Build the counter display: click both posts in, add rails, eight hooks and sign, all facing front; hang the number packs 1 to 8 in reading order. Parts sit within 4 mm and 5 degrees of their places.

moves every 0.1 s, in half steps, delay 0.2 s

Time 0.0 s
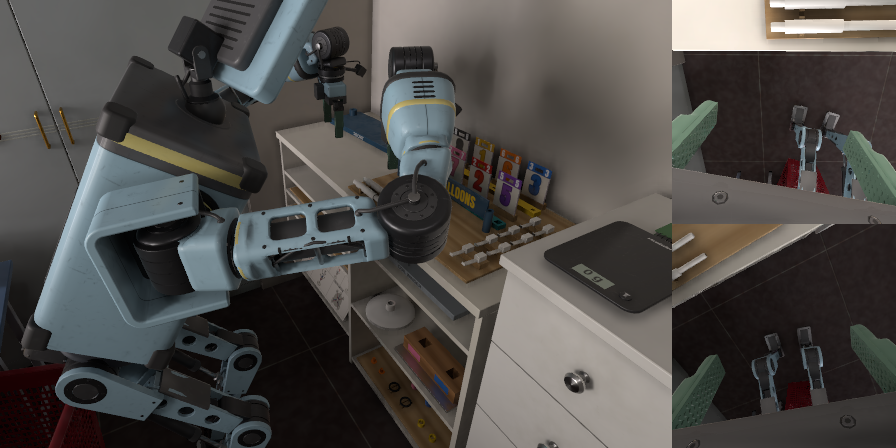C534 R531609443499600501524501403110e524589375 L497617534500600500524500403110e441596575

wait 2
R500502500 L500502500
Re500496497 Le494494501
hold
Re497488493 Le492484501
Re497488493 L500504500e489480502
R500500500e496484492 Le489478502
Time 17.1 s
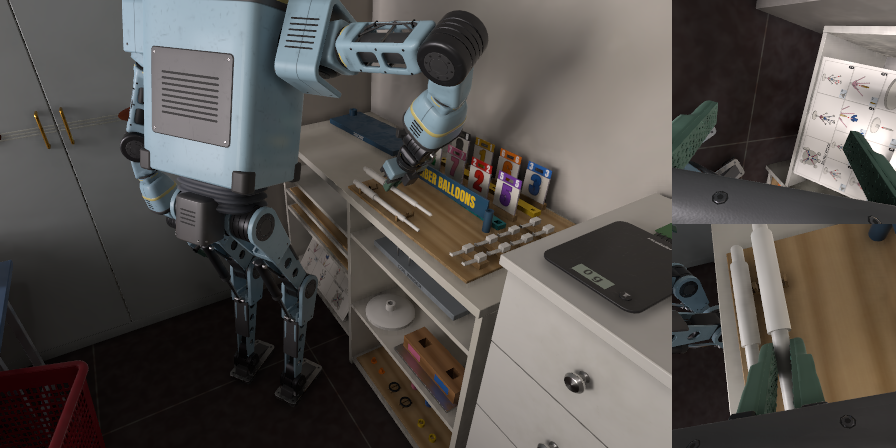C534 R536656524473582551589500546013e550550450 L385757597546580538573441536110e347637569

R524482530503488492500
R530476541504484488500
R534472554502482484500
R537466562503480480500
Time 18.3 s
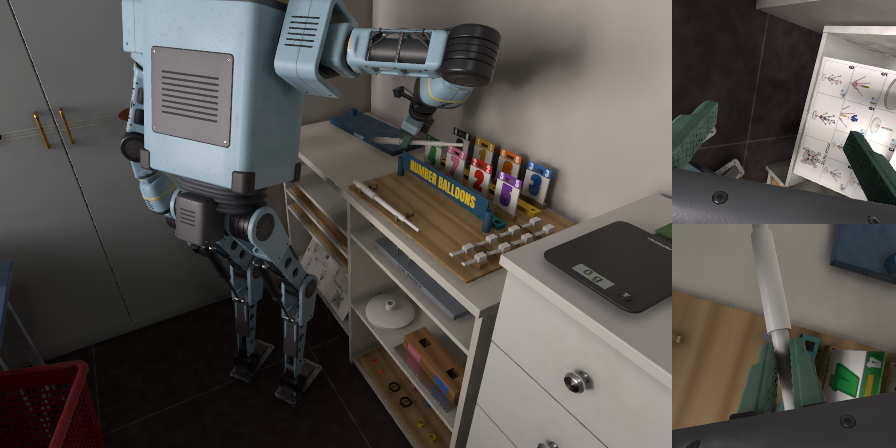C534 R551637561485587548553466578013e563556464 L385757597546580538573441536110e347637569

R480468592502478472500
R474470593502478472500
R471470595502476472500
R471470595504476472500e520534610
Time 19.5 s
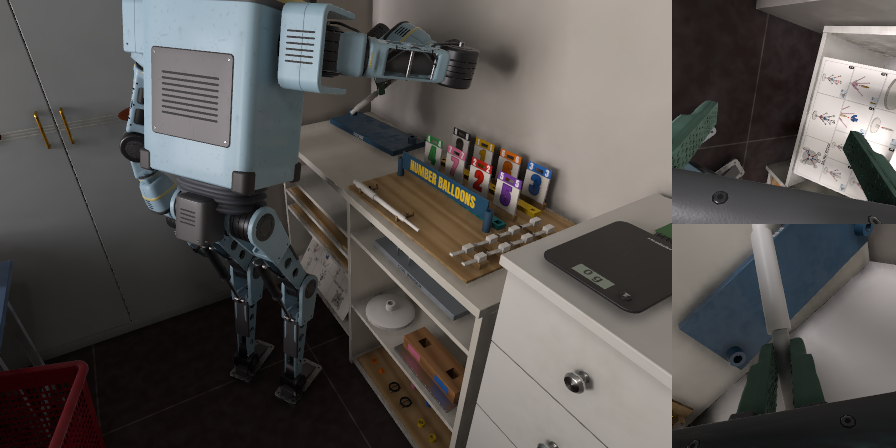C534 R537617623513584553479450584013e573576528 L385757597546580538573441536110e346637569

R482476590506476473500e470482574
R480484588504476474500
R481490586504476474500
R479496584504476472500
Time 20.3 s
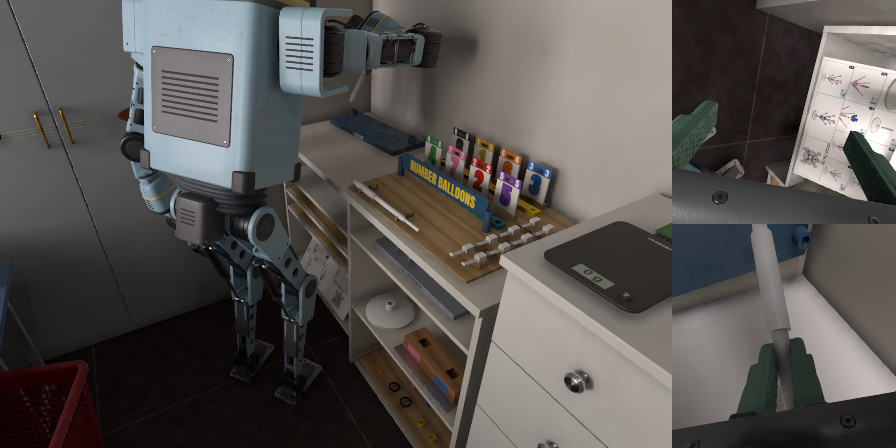C534 R528610662524572565432465564013e558572561 L385757597546580538573441536110e347637569

R480510578504476474500
R480512576504476472500
R480516576502476472500
R481518574502478474500
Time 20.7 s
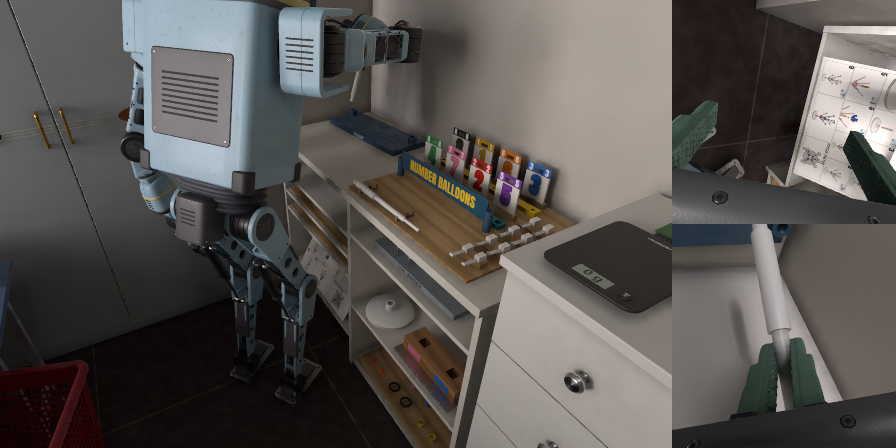C534 R524612680526566571416479550013e547571572 L385757597546580538573441536110e347637569

R482522566503480478500
R486526554503484480500
R490530539502488486500
R494532525501492492500
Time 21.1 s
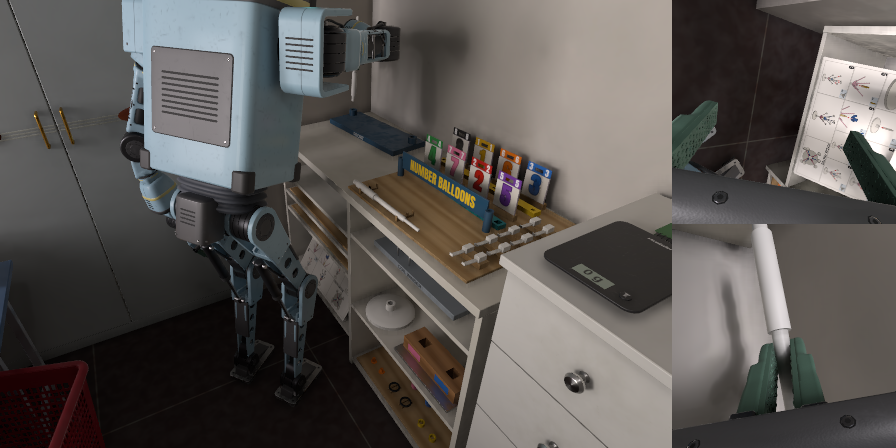C534 R520617697526559576406497534013e531573583 L385757597546580538573441536110e347637569

R498532512501496496500
R499526504
R500516500
R500506498
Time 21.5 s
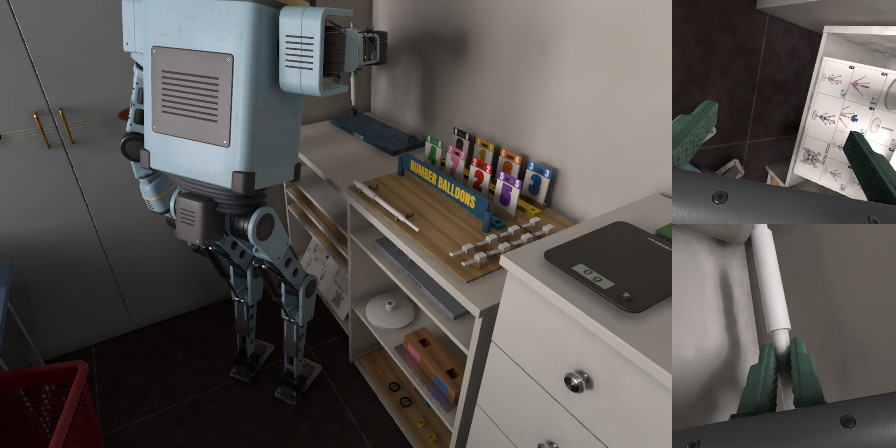C534 R519622701526558578405501531013e525576585 L385757597546580538573441536110e347637569

hold
hold
R500506500500500502500
R500512500499500504500
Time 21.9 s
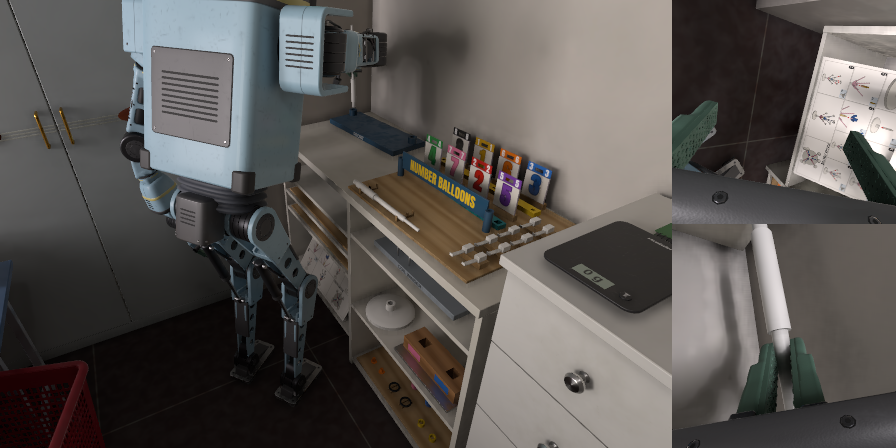C534 R519624700526558578405501531013e525577585 L385757597546580538573441536110e347637569

R500516500
R500516500
R500516498
R500516498
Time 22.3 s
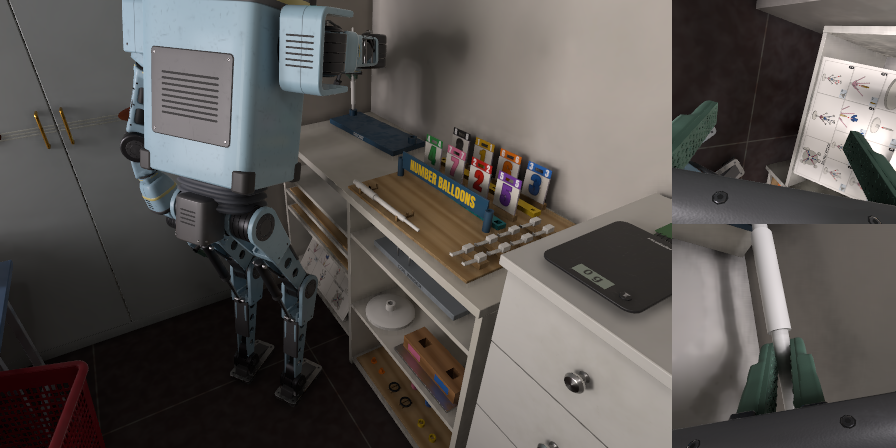C534 R519626700525558577405499531013e525578585 L385757597546580538573441536110e347637569

R500516500
R500516500
R500514500
R500514500
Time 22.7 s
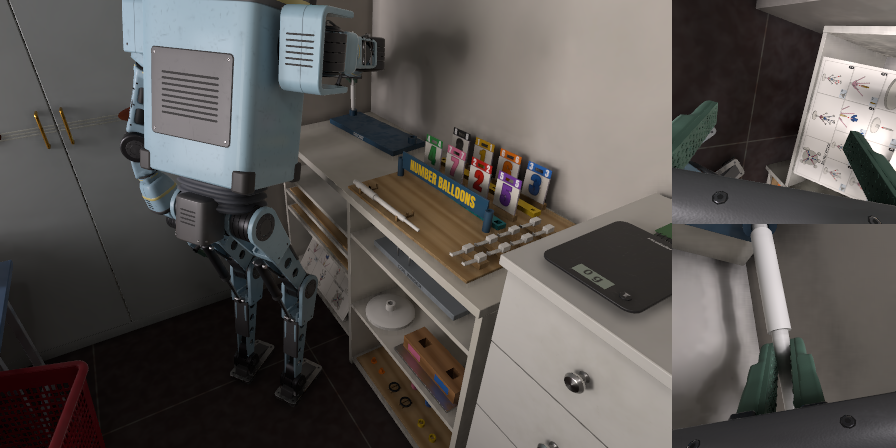C534 R519630700525558577405499531013e523581585 L385757597546580538573441536110e347637569

R500514500
R500516500500498500500
R500512500
R500506500
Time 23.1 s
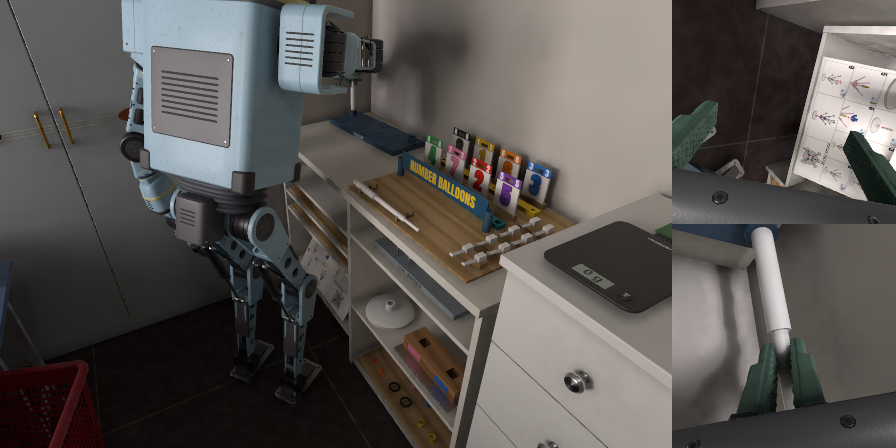C534 R519632700524558578405499531013e522582585 L385757597546580538573441535110e347637569

R500500500
R500496500
hold
R500494500
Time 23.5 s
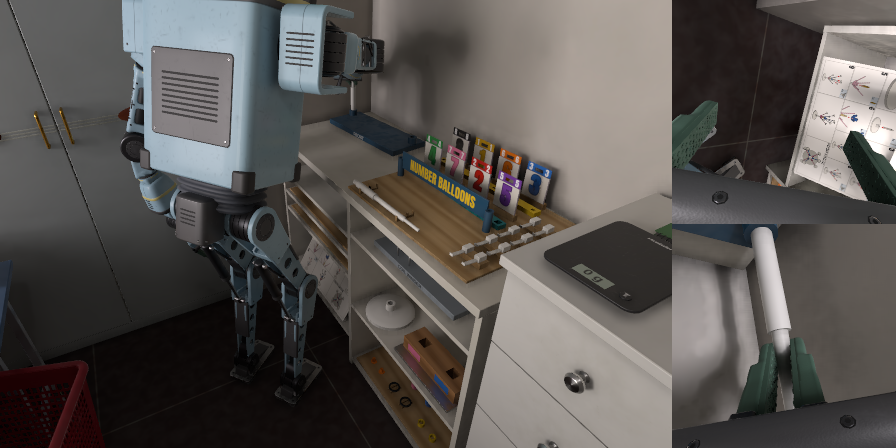C534 R519632700524558578405499530013e523582585 L385757597546580538573441536110e347637569

hold
hold
R500496500500500500515
R500496500500500500513
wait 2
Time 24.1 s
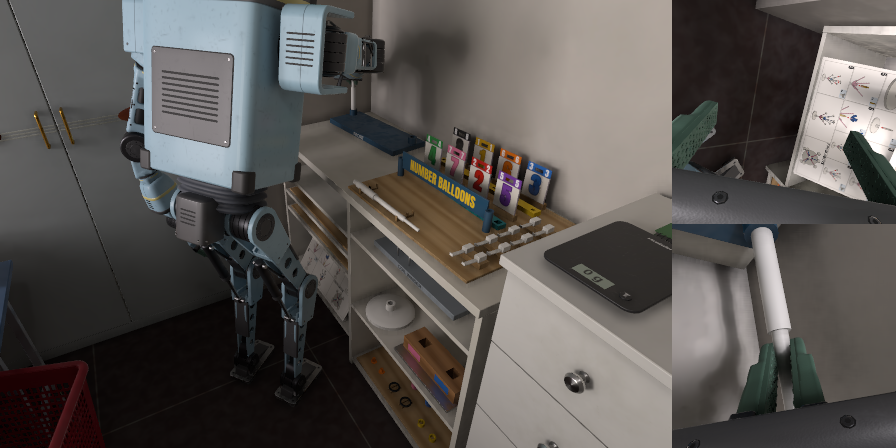C534 R519631700524558578405498531017e523582585 L385757597546580538573441536110e346637569

R499500494
R495492483
R492482472
R489476466e543480484
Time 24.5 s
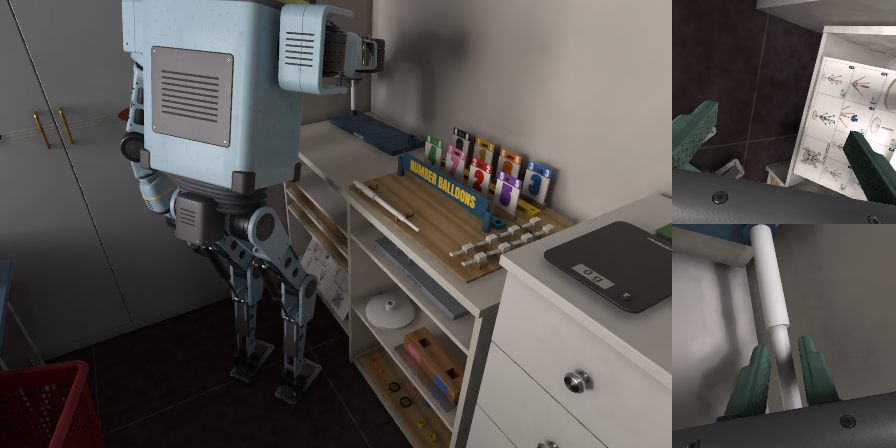C534 R519631700524558578405499530026e524581585 L385757597546580538573441536110e347637569

R494478459499504506500
R500486449498510512500
R505492442498514516500
R508494434497518520500
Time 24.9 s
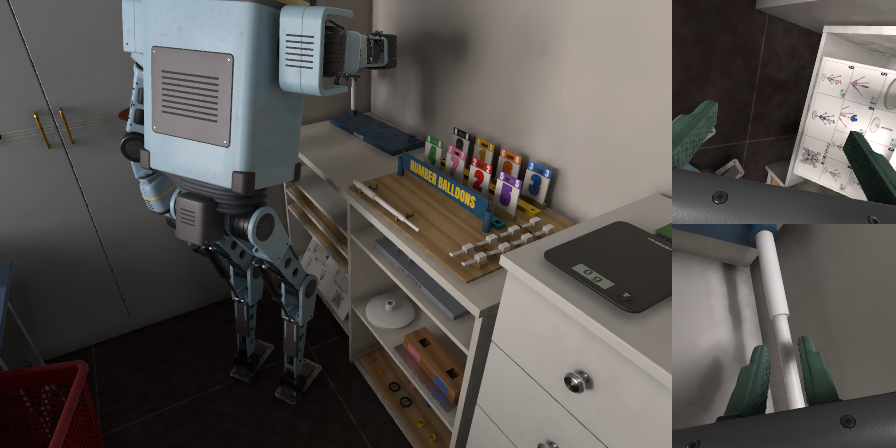C534 R517626691524559577406496533026e536578579 L385757597546580538573441536110e347637569

R512496425496522526500
R512494421498524528500
R512496419498524528500
R513500417496524528500
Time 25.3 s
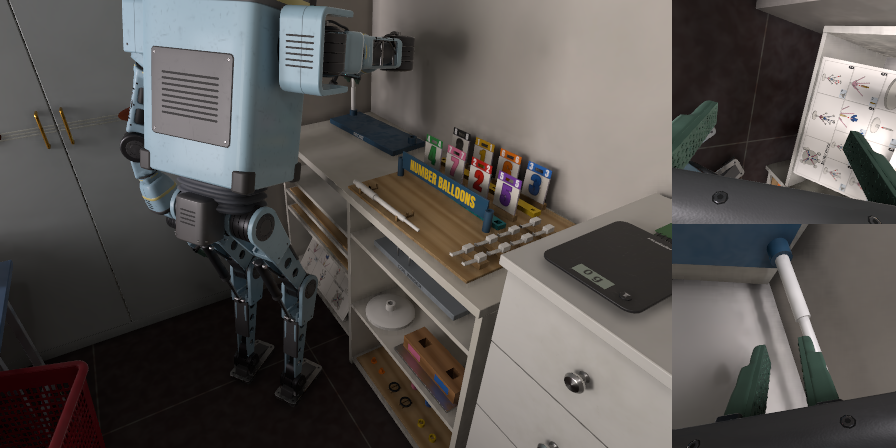C534 R518624678525563573411484544026e544578573 L385757597546580538573441536110e347637569

R515502417496524528500
R517504416496524528500e543504446
R519506414495524530500
R524506413495524530500
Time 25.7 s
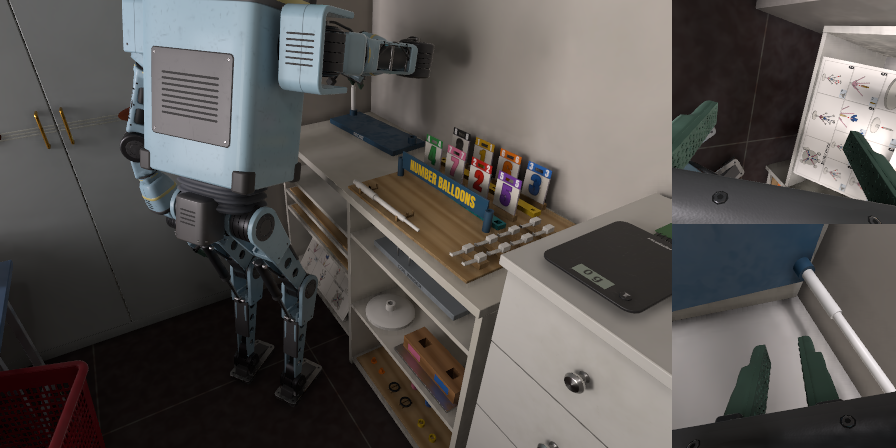C534 R521624657524570567428467561026e557580559 L385757597546580538573441536110e347637569

R526512411496526528500
R528514411496526528500
R532518408494524527500
R537520406496524528500
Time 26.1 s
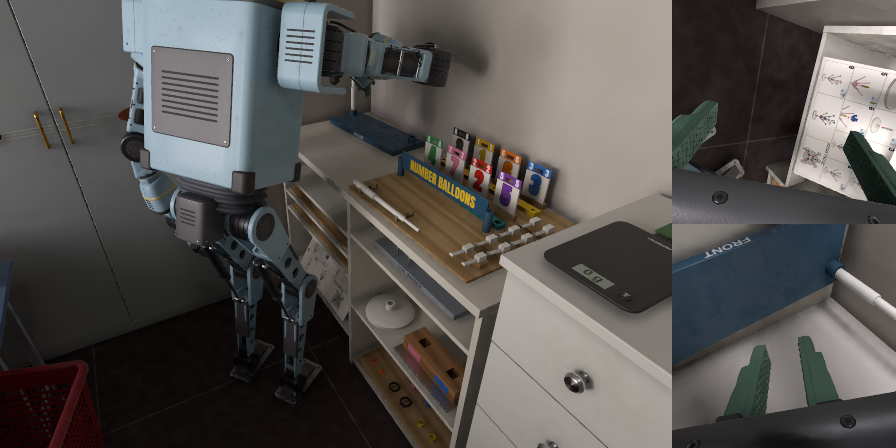C534 R526625640521576562446456572026e564582548 L385757597546580538573441535110e347637569

R537522406496524528500
R537522404496524528500
R537522404496524528500
R537522404494524527500
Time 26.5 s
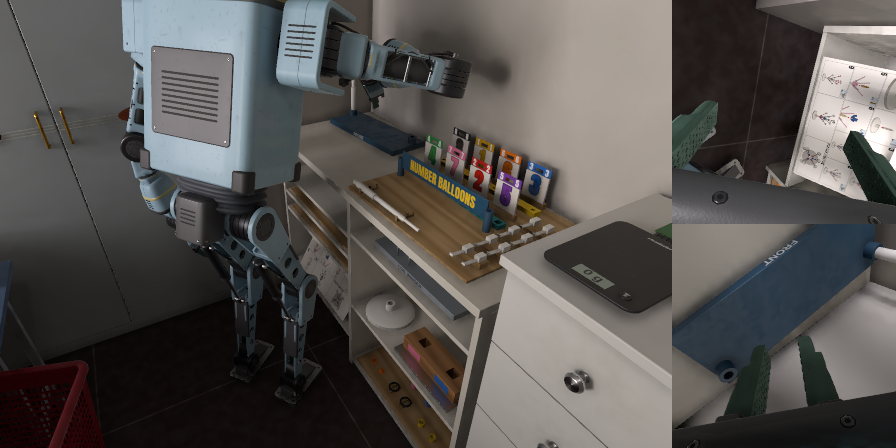C534 R533629620515581556470450581026e571583528 L385757597546580538573441536110e347637569

R535520404494524527500
R533520402496524528500
R533520402496522528500
R533518402496522528500
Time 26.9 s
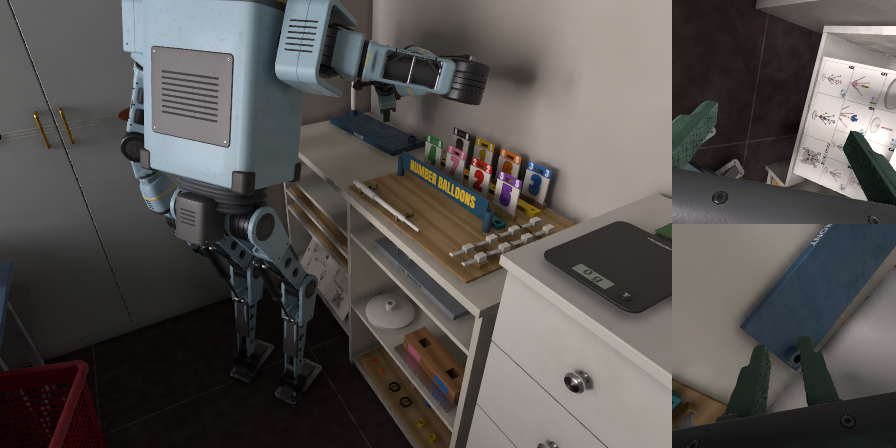C534 R542634596507586551500449586026e574577497 L385757597546580538573441536110e347637569

R531516402496524528500
R527516401496524528500
R523516404496522528500
R518518406494522525500e462446431
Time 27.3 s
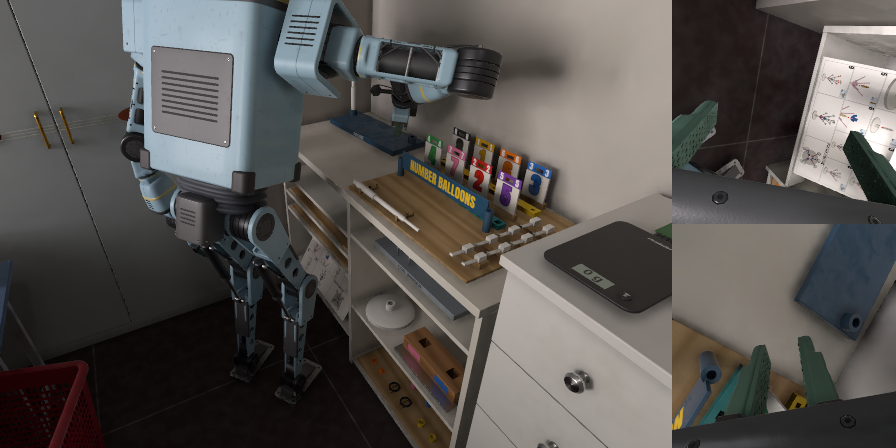C534 R549637574497587548526454585026e568564475 L385757597546580538573441535110e347637569

R510518406494524525500e459450437
R502518407496524528500e458450445
R492518410496524528500e460452455
R483518412496526526500e461458462
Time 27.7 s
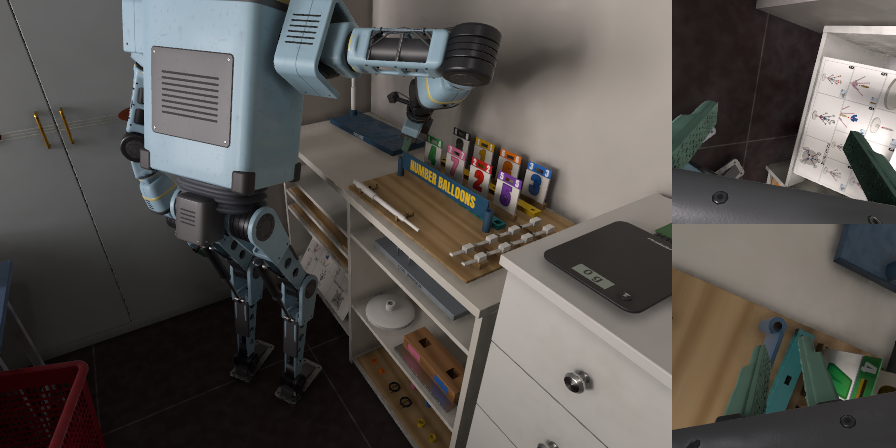C534 R552641556490588547546462580026e562554464 L385757597546580538573441536110e346637569

R473520415496526524500
R462522417496526524500
R455522422496526524500
R451522426496526524500
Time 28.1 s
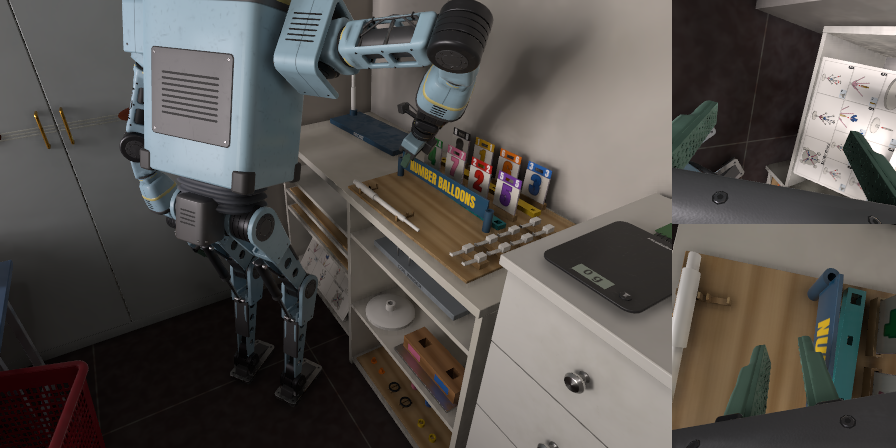C534 R549645536482586548568475570026e553545455 L385757597546580538573441536110e346637569

R449524434497524522500
R454526444497520520500
R460528459496516516500
R467530475496512512500
